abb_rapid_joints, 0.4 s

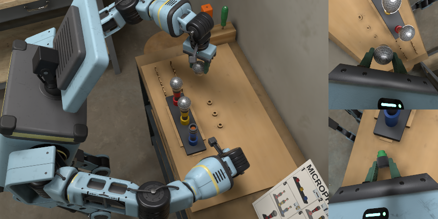R joints 118 26 -108 58 130 -83 74, 580 -167 35, -32 37 -87, 76 65 0, 30. L joints 135 22 -92 69 -76 100 -81, 593 146 236, 0 0 -100, -78 62 0, 50. Torso joints 405. Base. Camera 430 -739 1291, 1 56 -83, 99 -11 -6
T_ROB_R: MoveAbsJ [118.2,26.0,-108.0,58.4,129.8,-82.8,74.5], vmax, fine, tool0;
T_ROB_R: g_MoveTo 29.8;
T_ROB_L: MoveAbsJ [134.6,22.0,-92.5,68.8,-76.2,99.9,-80.7], vmax, fine, tool0;
T_ROB_L: g_MoveTo 49.9;
Set_torso [405.4];
Set_base [0.0,0.0,0.0];

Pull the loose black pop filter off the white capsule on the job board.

T_ROB_R: MoveAbsJ [124.2,26.1,-112.7,68.0,119.9,-79.3,74.1], vmax, fine, tool0;
T_ROB_R: g_MoveTo 25.2;
T_ROB_L: MoveAbsJ [134.5,22.0,-92.5,68.8,-76.2,99.8,-80.7], vmax, fine, tool0;
T_ROB_L: g_MoveTo 40.0;
